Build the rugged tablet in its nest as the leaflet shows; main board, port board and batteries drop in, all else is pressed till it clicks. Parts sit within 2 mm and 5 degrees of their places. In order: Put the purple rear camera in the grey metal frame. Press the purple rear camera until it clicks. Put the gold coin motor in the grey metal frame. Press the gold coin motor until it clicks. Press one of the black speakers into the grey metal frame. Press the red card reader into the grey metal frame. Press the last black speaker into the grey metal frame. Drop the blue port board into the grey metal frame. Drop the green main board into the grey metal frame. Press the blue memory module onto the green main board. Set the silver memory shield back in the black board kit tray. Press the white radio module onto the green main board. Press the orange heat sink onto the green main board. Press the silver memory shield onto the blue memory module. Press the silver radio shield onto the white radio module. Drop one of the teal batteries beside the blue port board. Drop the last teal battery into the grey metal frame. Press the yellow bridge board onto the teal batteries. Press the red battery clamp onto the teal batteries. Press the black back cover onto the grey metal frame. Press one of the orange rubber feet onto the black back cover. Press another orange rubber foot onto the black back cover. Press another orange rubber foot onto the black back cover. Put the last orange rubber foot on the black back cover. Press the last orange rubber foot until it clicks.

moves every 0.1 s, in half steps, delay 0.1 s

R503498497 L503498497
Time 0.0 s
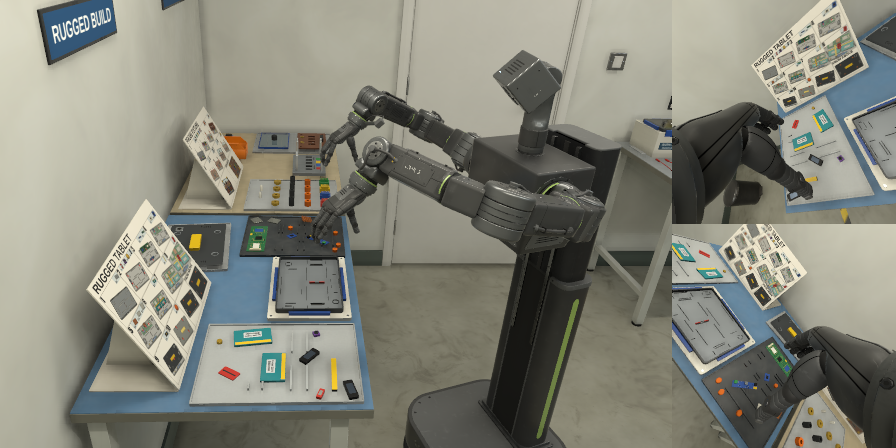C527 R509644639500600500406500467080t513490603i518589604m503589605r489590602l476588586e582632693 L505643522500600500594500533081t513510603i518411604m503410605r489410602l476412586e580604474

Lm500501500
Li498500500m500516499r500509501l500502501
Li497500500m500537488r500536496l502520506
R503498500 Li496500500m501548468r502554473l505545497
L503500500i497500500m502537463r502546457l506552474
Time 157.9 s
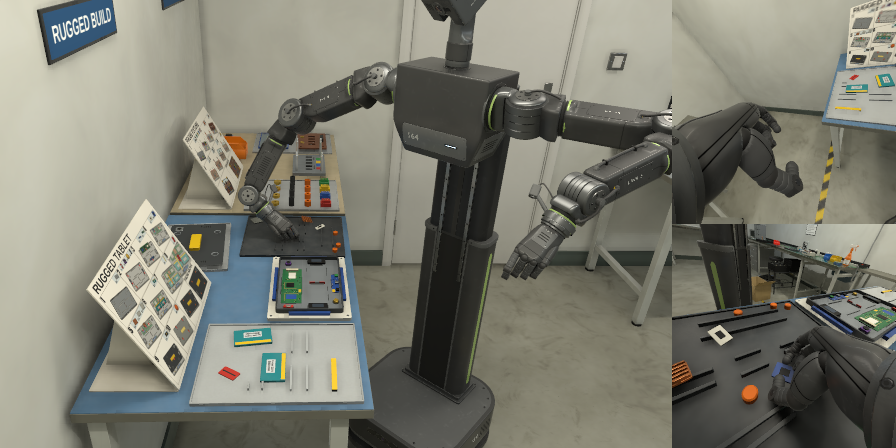C527 R472717651540586533564500423009t515523591i515553592m506537558r492534552l482533547e476619668 L591641479477595521567500574030t513490591i513431592m505463562r492467556l482468549e680583525

R501482502
R502472496
R501460492
R502450475500504500500
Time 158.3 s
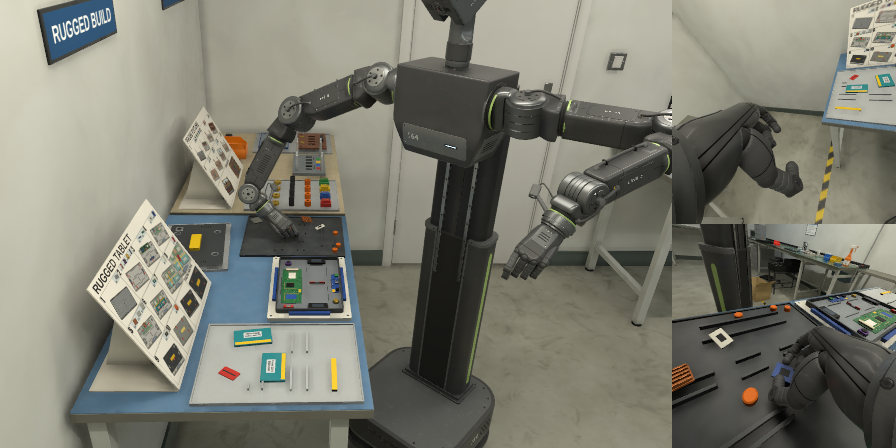C527 R472714651539586533564500423009t515523591i515553592m506537557r492535551l482534546e475616670 L591641479477595521567500574030t513490591i513431592m505463562r492467556l482468549e680583525

R504446455498510501500
R507456421497516503500
R509470393497522503500
R508484373495526504500
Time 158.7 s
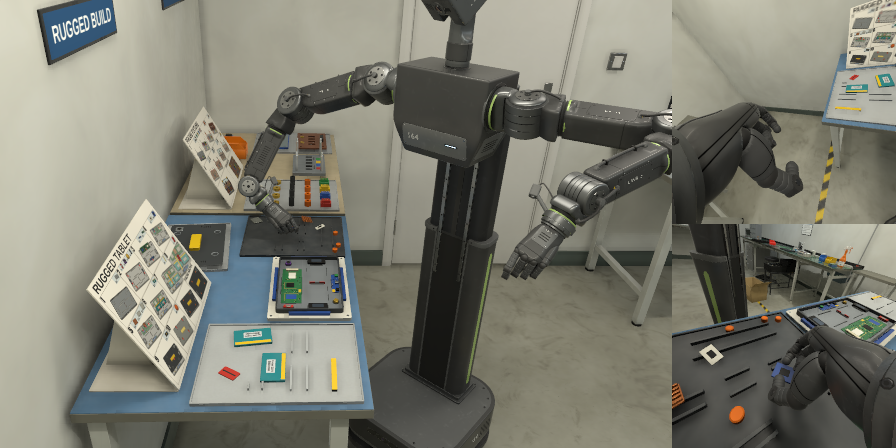C527 R473707643540586531560501420009t515523591i515553592m506537557r492535551l482534546e474611672 L591641479477595521567500574030t513490591i513431592m505463562r492467556l482468549e680583525

R507492363495530504500
R507496363497530505500
R507496363497530505500e489512462
R509496362495530507500i501496498
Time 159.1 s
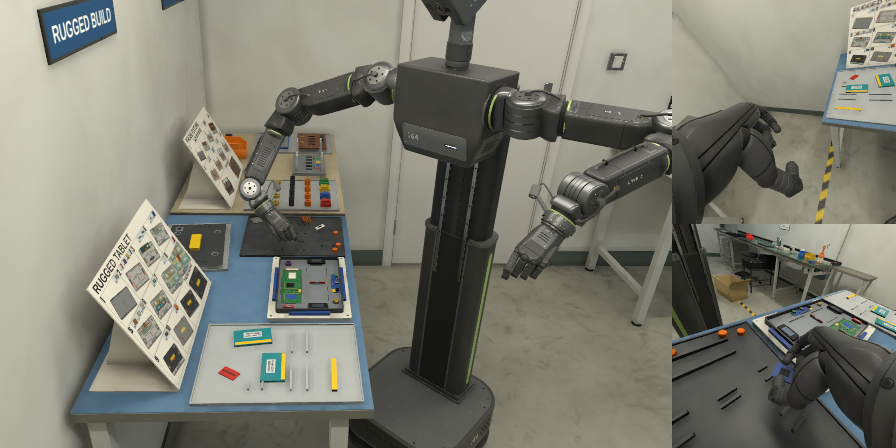C527 R474705622542588524548501412009t515523591i515553592m506537557r492535551l482534546e473613668 L591641479477595521567500574030t513490591i513431592m505463562r492467556l482468549e680583525

R508498360495532507500t500503499i501495498l500500499
R509500359495532507500i501495497m500500499r500500499
R510500360497532505500t500504498i501494497m500500498r500500498l500500498
R512500359498530507500
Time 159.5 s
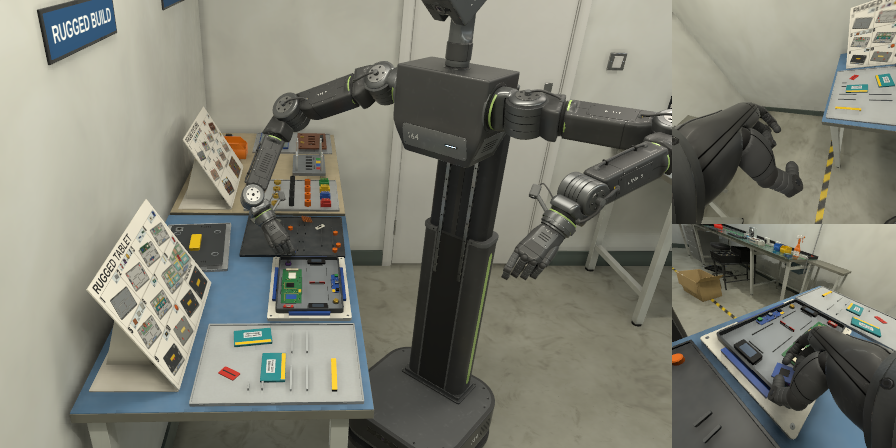C527 R475705601542589516533501406009t515523591i515553592m506537557r492535550l482534546e471616660 L591641479477595521567500574030t513490591i513431592m505463562r492467556l482468549e680583525

R511500358498530507500i501495498m500500498
R511500358496530508500r500501499e492520423
R509502362496530508500
R509508372496528508500
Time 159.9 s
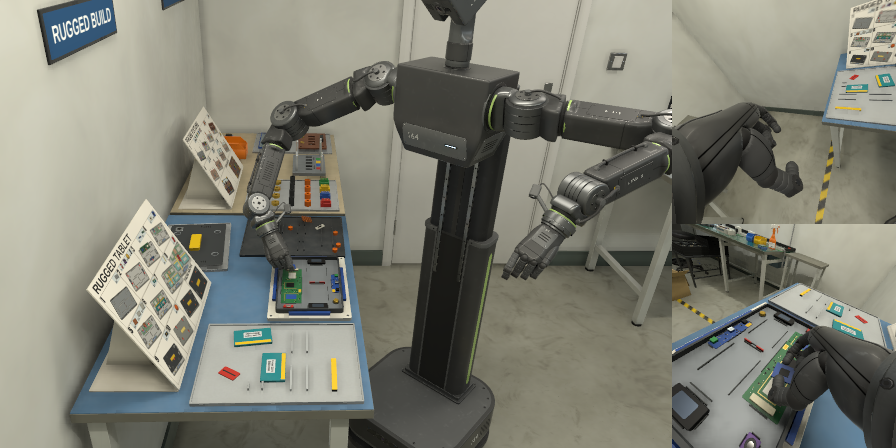C527 R476706579542590509518501402009t515523591i515553592m506537554r492535549l482534544e470620649 L591641479477595521567500574030t513490591i513431592m505463562r492467556l482468549e680582525

R511514389498524507500
R510522419498518504500
R506526448498512504500
R502522475
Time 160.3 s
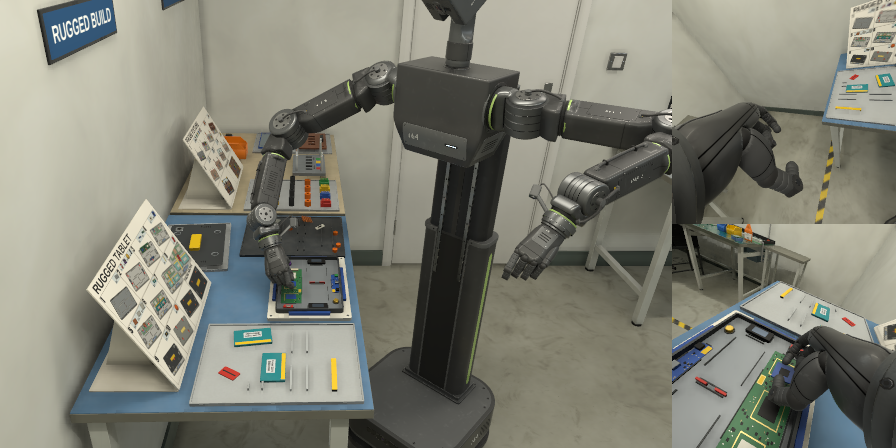C527 R478708562540592503506501400009t515523591i515553592m506537554r492536548l482534544e471623639 L591641479477595521567500574030t513490591i513431592m505463562r492467556l482468549e680582525

R501516489
Rt499503499
R500504500t499502499i500496498m500500501r500500501
Rm500500502r500499501l501500501
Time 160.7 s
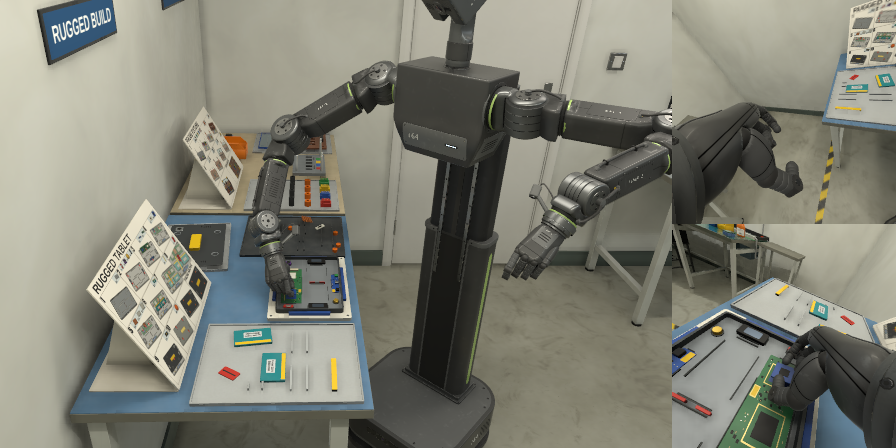C527 R478710559539592502504500400009t515523591i515553592m506537554r492536548l482534544e472625638 L591641479477595521567500574030t513490591i513431592m505463562r492467556l482468549e680582525

Rr500499502
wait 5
R500498503
hold
hold
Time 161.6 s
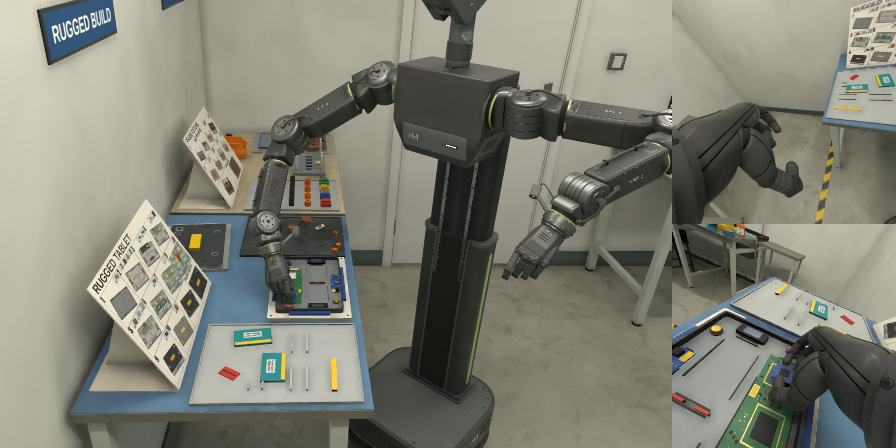C527 R478711559539592502504500400009t515523591i515553592m506537556r492535550l482534545e472625638 L591641479477595521567500574030t513490591i513431592m505463562r492467556l482468549e680582525

R503504503
R504510505500498500500
R505514503
R503514503
R501514502
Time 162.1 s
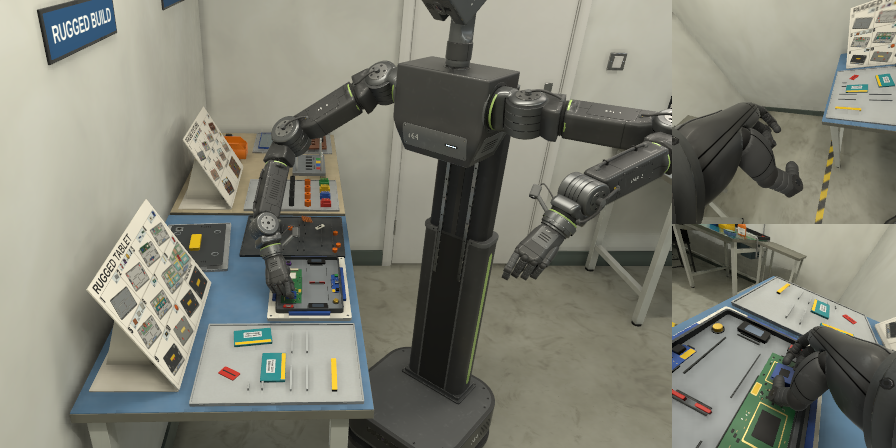C527 R478712559539592502505500400009t515523591i515553592m506537556r492535550l482534545e473626637 L591641479477595521567500574030t513490591i513431592m505463562r492467556l482468549e680582525

R501512502
R500508500
R500506500
hold
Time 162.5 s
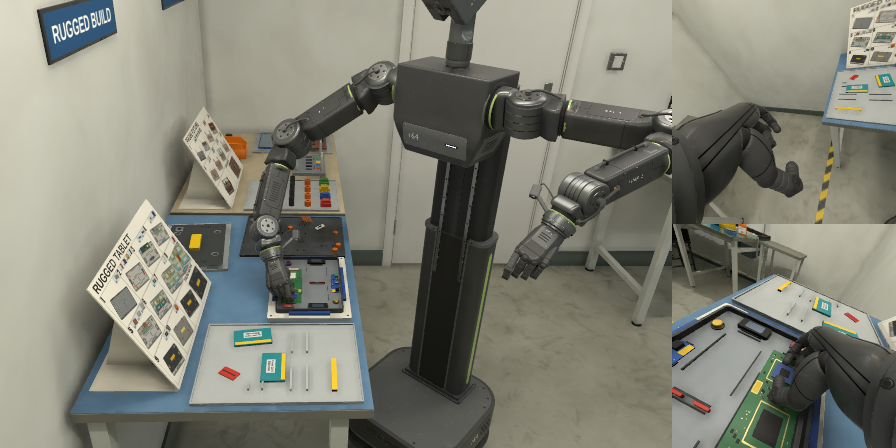C527 R478714559539592502505500400009t515523591i515553592m506537556r492535550l482534545e474627636 L591641479477595521567500574030t513490591i513431592m505463562r492467556l482468549e680582525

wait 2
Rt500502499i500497499m500500501
R500498503t500501500i500499500m500500501
Rt500499500i500501500m500500499
R503496503t500498500i500502500m500500499
R503492503t500497500i500503500
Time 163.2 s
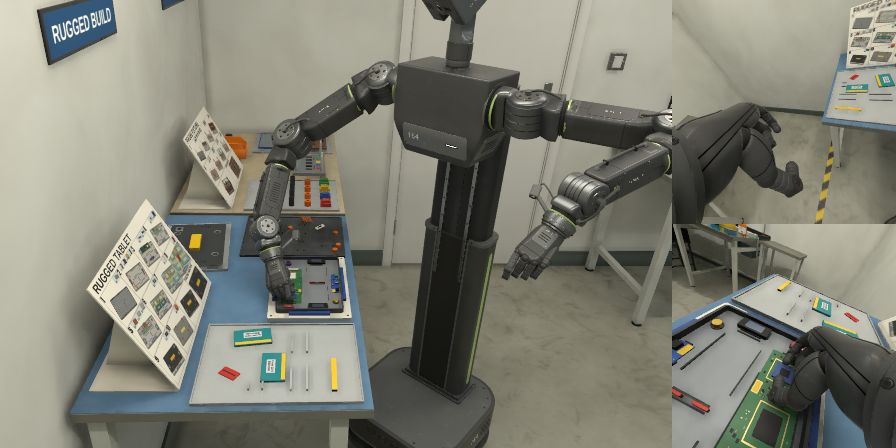C527 R478714559539592502505500400010t515522591i515554592m506537556r492535550l482534545e474627636 L591641479477595521567500574030t513490591i513431592m505463562r492467556l482468549e680582525

R503486503t499496500i499505500m500500502r500500501l500500501
R501478502t499499500m500500504r500500502l500499503
R500468500m500500505r500500503l500499503
R501454502l500499503e478464508
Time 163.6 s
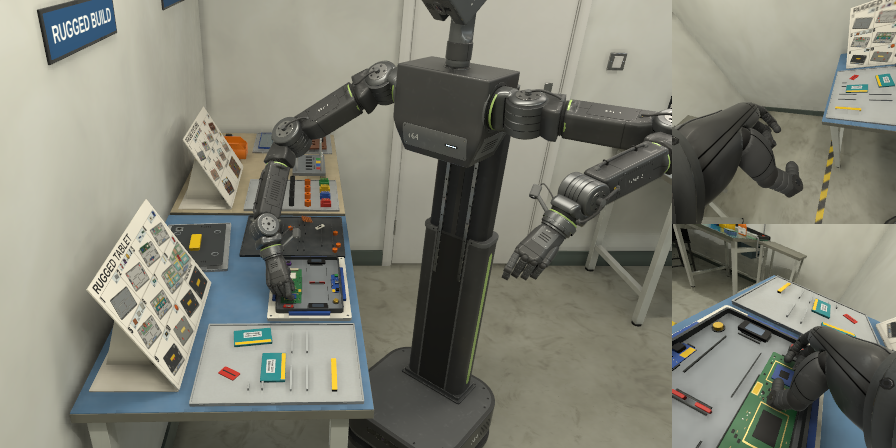C527 R478711559539592502505500400015t514520591i514558592m506537559r492535552l482533548e473626637 L591641479477595521567500574030t513490591i513431592m505463562r492467556l482468549e680582525

R501442502m500500503
R501438502r500500502
R500440500l500500501
R500452500
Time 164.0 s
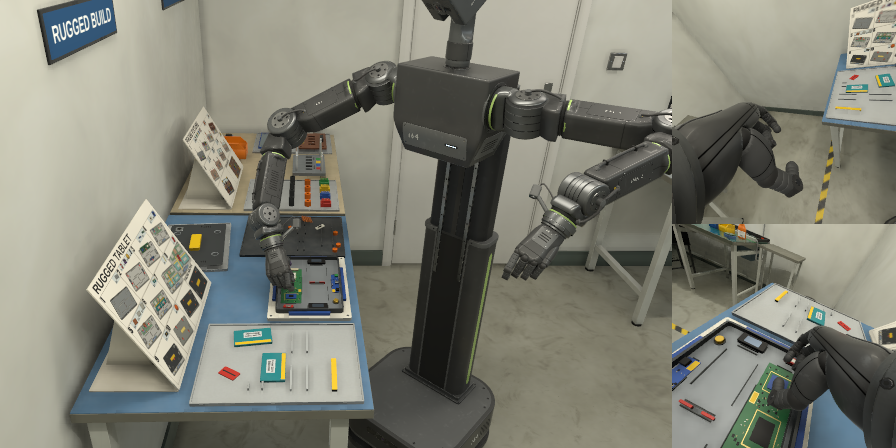C527 R478703559538592502505500400015t514520591i514559592m506537562r492535555l482533549e469619640 L591641479477595521567500574030t513490591i513431592m505463562r492467556l482468549e680582525

R500462500r500499501
hold
hold
hold
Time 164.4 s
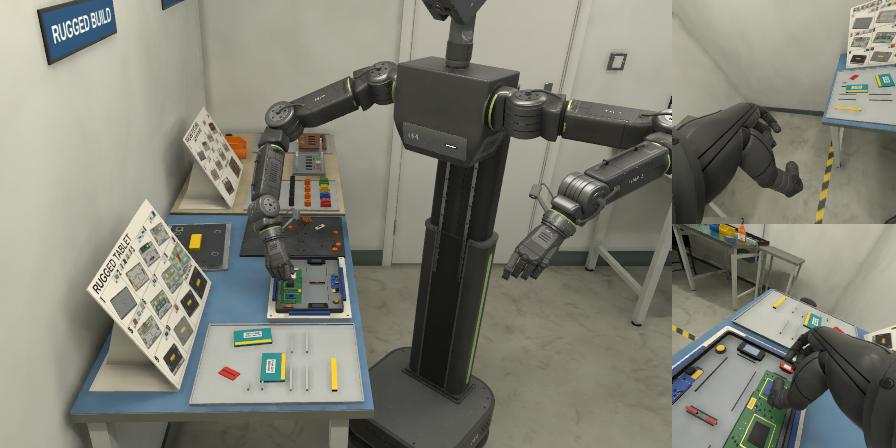C527 R478698559539592502505500400015t514520591i514559592m506537562r492534556l482533550e468616641 L591641479477595521567500574030t513490591i513431592m505463562r492467556l482468549e680582525

hold
hold
B503500495
B511501482
B521502464
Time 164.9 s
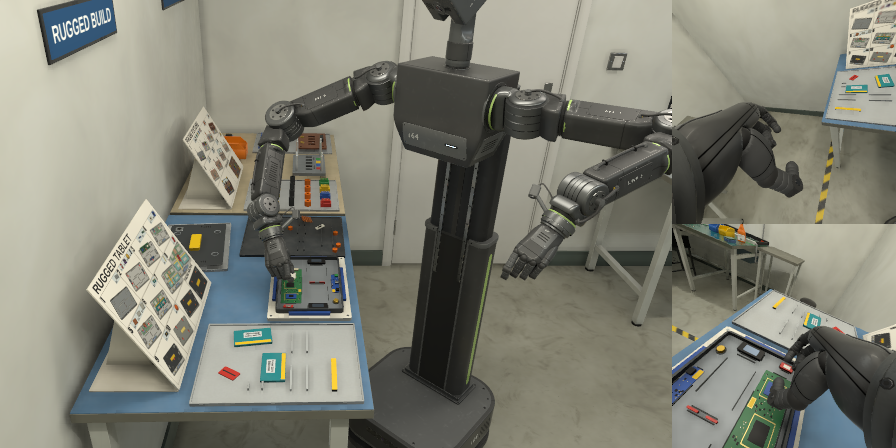C527 R477698560539592501503500400015t514520591i514559592m506537562r492534556l482533550e467616642 L588640478477595521569501573030t513490591i513431592m505463562r492467556l482468549e677582522

B531503449
B537503439
B539503436
B536503441
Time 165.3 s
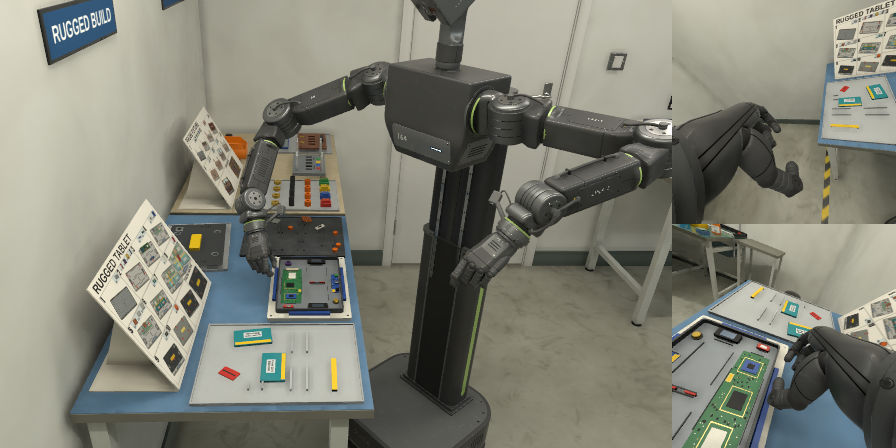C527 R460698567539592495487500401015t514520591i514559592m506537562r492534556l482533550e464616650 L556641468481595525579500561030t513490591i513431592m505463562r492467556l482468549e652582497

B528502453
B517501471
hold
R507494505
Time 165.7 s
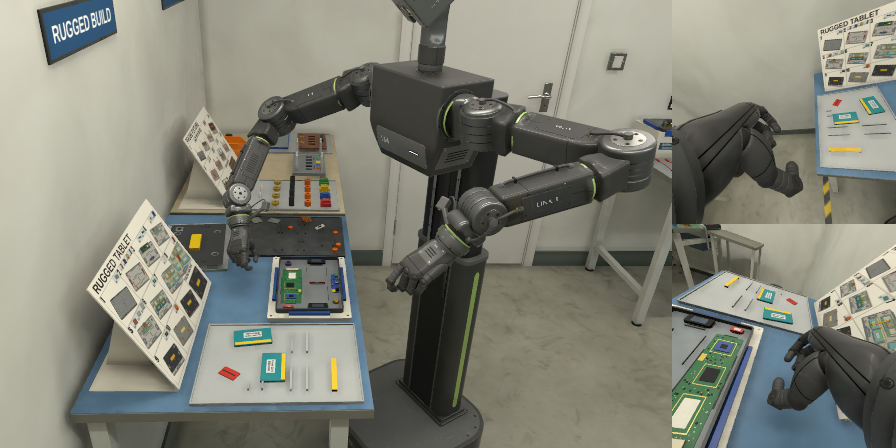C527 R450698574538592491478500403015t514520591i514559592m506537562r492534556l482533550e463615656 L537641466484595526585500553030t513490591i513431592m505463562r492467556l482468549e636582486

hold
hold
hold
hold
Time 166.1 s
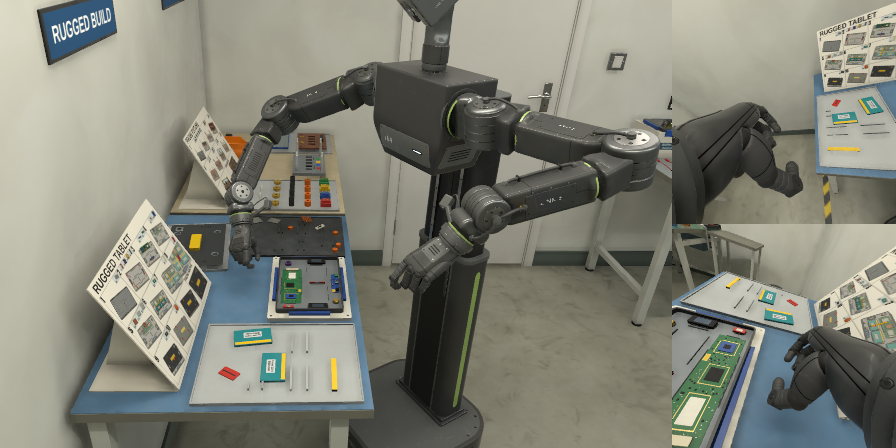C527 R451698574538592492478500402015t514520591i514559592m506537562r492534556l482533550e463616655 L538641466483595526585500553030t513490591i513431592m505463562r492467556l482468549e636582486

hold
hold
hold
hold
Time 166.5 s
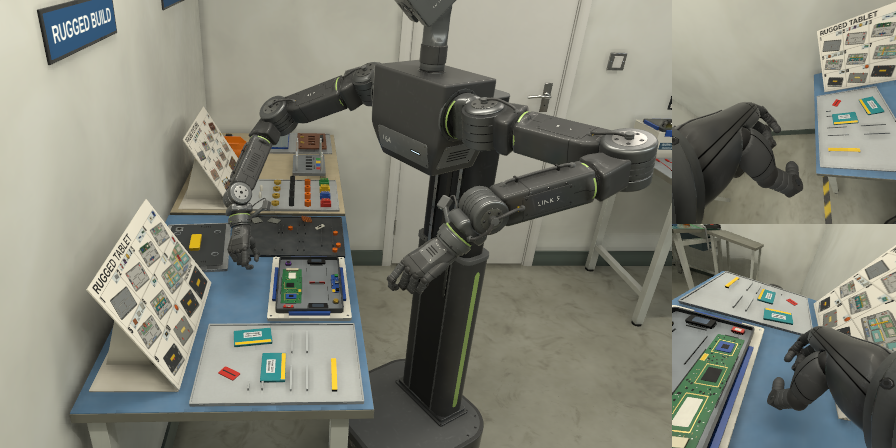C527 R451698574538592492478500402015t514520591i514559592m506537562r492534556l482533550e463616656 L538641466483595526585500553030t513490591i513431592m505463562r492467556l482468549e636582486

hold
R505502512499498498500t500499500i500501500
R511502525499494498500
R520504549497490497500
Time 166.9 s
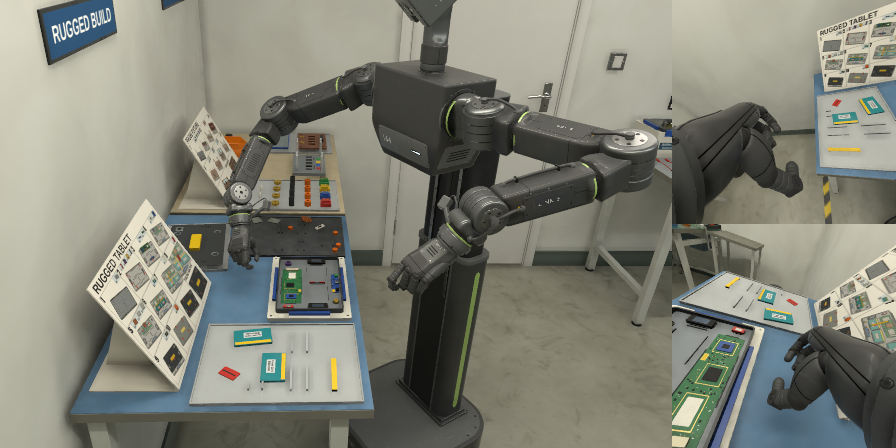C527 R451698575538592492479500402016t514520591i514559592m506537562r492534556l482533550e463616656 L538641466483595526585500553030t513490591i513431592m505463562r492467556l482468549e636582486

R530506569498484494500
R538508598496478493500
R548510619497472490500
R553510634495468488500
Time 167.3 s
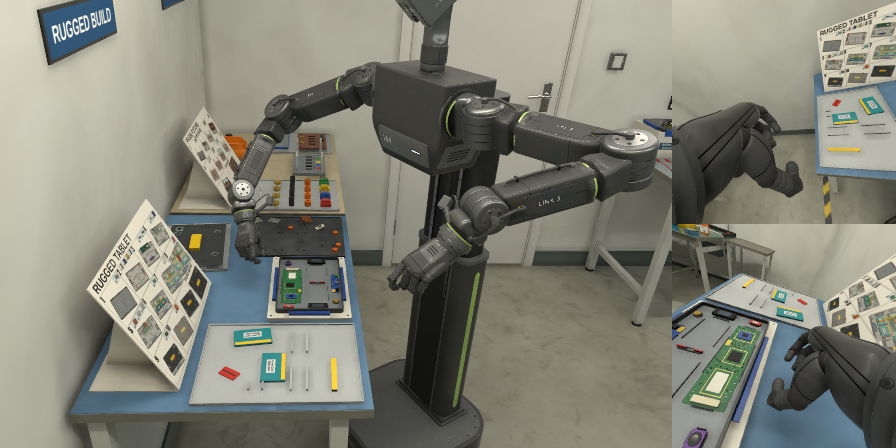C527 R456699587542591494488499401016t514519591i514560592m506537562r492534556l482533550e467616665 L538641466483595526585500553030t513490591i513431592m505463562r492467556l482468549e636582486

R553510641495466488500e531486565
R555510642496466485500
R554510645496466485500
R554512645497466484500
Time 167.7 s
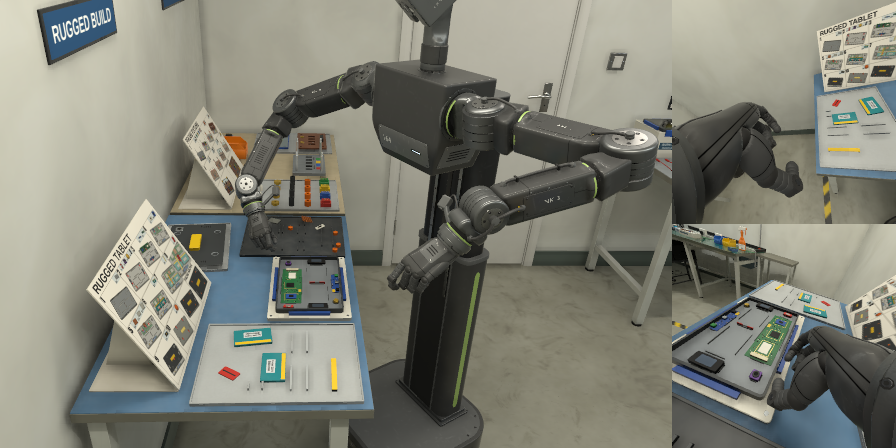C527 R465701609548588500506497400016t514519591i514560592m506537562r492534556l482533550e472614675 L538641466483595526585500553030t513490591i513431592m505463562r492467556l482468549e636582486

R556512644498464486500
R557514645498464486500
R560514643501464486500
R560514646501464486500
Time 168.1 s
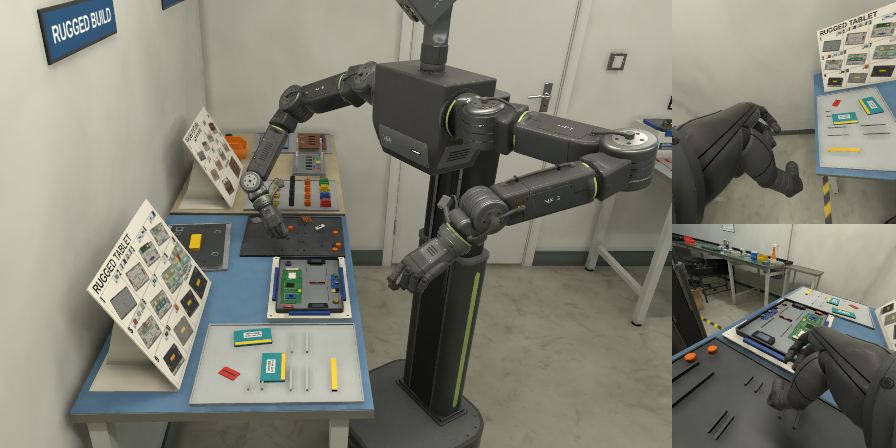C527 R473703631553584508523495403016t514519591i514560592m506537562r492534556l482533550e476612681 L538641466483595526585500553030t513490591i513431592m505463562r492467556l482468549e636582486

R562514644501466486500
R558512637501468486500e513492518
R553512622502470487500
R541508599502476490500
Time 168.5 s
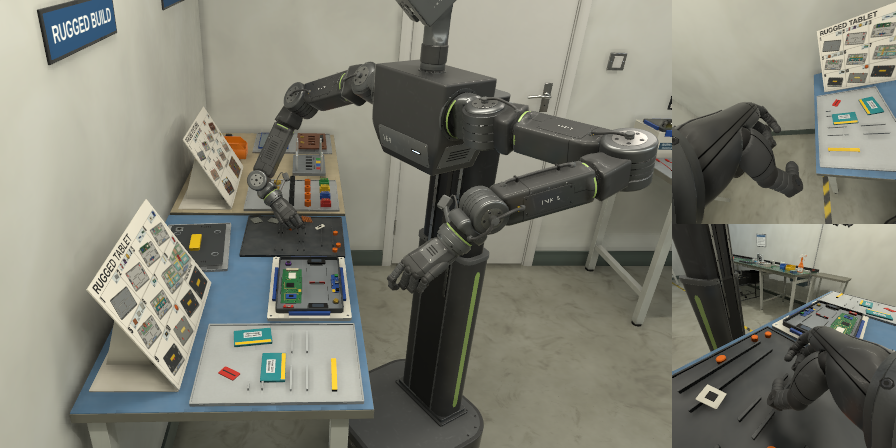C527 R482705652557581518539493408016t514519591i514560592m506537562r492534556l482533550e479611685 L538641466483595526585500553030t513490591i513431592m505463562r492467556l482468549e636582486

R532508575504480492500
R521504550
R515502530502492496500
R509500516
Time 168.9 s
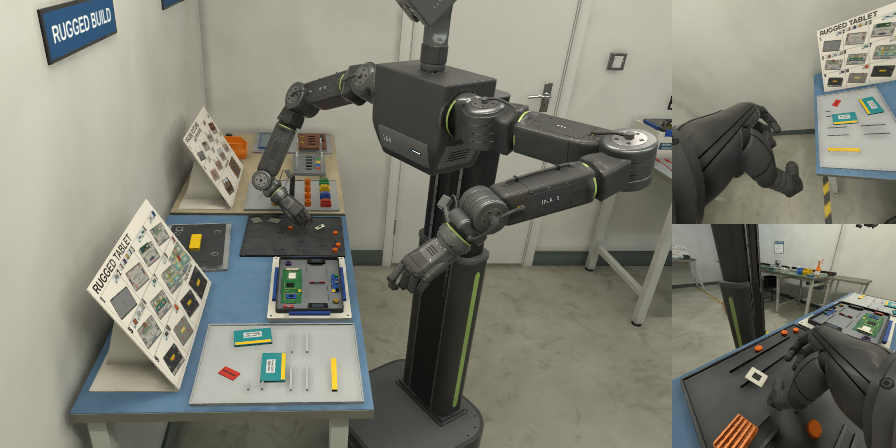C527 R486706662558578523546492412016t514519591i514560592m506537562r492534556l482533550e480611686 L538641466483595526585500553030t513490591i513431592m505463562r492467556l482468549e636582486

hold
R503500503
hold
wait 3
R502500499
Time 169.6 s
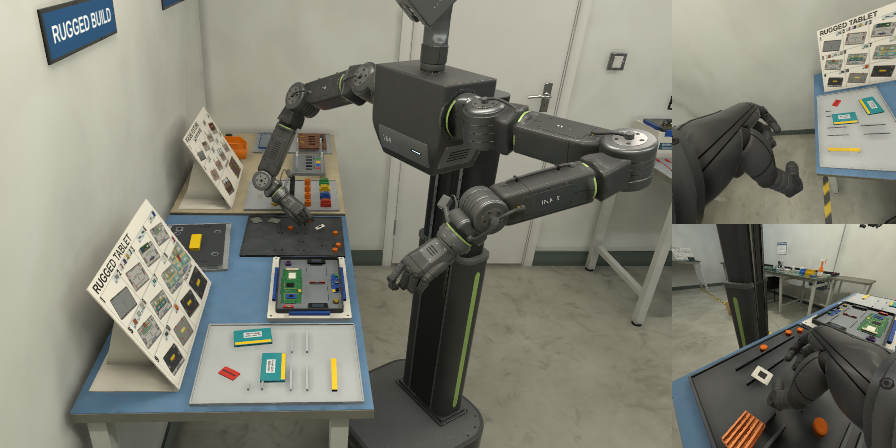C527 R486706662558578524547492412016t514519591i514560592m506537562r492534556l482533550e480611686 L538641466483595526585500553030t513490591i513431592m505463562r492467556l482468549e636582486

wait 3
R503500500500494500500t500498500i500502500
R504500499500488503500t499495500i499505500
R507500496500478503500
R509498495501468504500
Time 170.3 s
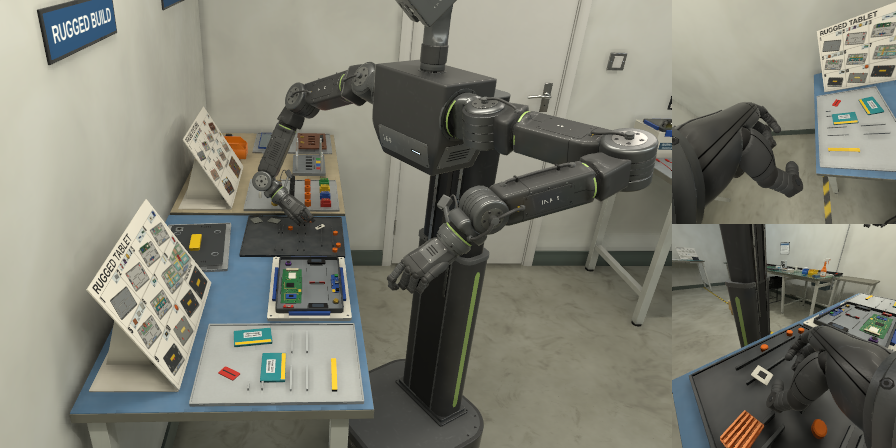C527 R486706662556578527552492415022t513516591i513563592m506537562r492534556l482533550e479611685 L538641466483595526585500553030t513490591i513431592m505463562r492467556l482468549e636582486

R513498494500454506500
R516500491500444506500
R518500490498436507500
R519500492498432507500
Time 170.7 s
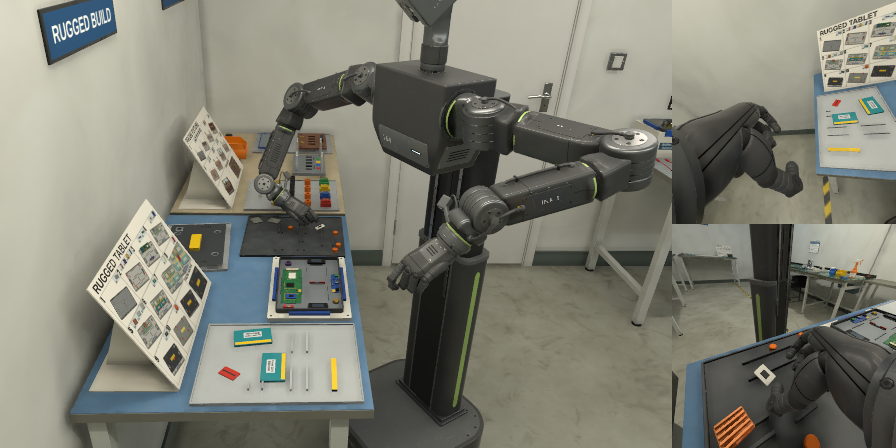C527 R488706661545580540572494431023t513514591i513565592m506537562r492534556l482533550e478612684 L538641466483595526585500553030t513490591i513431592m505463562r492467556l482468549e636582486

R519498492497430505500
R520498493497430505500e485504482
R522498492495430507500e482502479
R522498495495430507500e478500474
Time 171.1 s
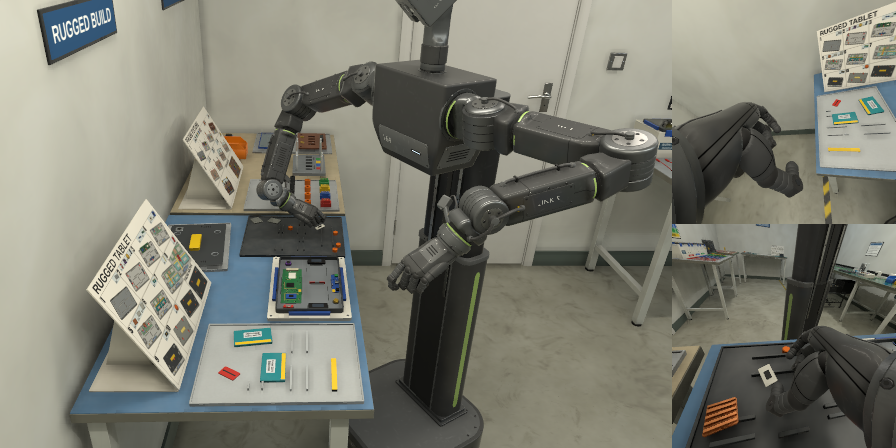C527 R491706661525582552592496462023t513514591i513565592m506537562r492534556l482533550e476612681 L538641466483595526585500553030t513490591i513431592m505463562r492467556l482468549e636582486

R523498493494430505500e474498469
R523498493495430504500e471500462
R523498493495430504500e471498462
R522498495495432504500e471500459
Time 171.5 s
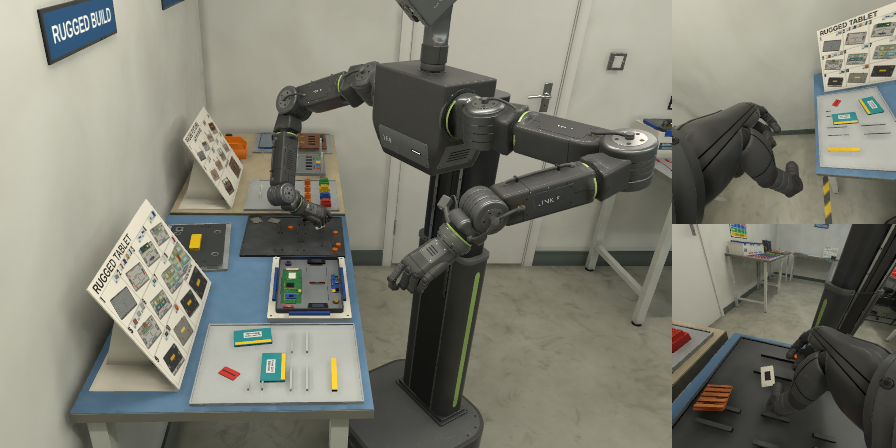C527 R493706660503584555600498499023t513514591i513565592m506537562r492534556l482533550e472612676 L538641466483595526585500553030t513490591i513431592m505463562r492467556l482468549e636582486

R520496496494436502500e474502459
R519496497494442502500e479504466
R514498498496454501500
R511498501496464501500
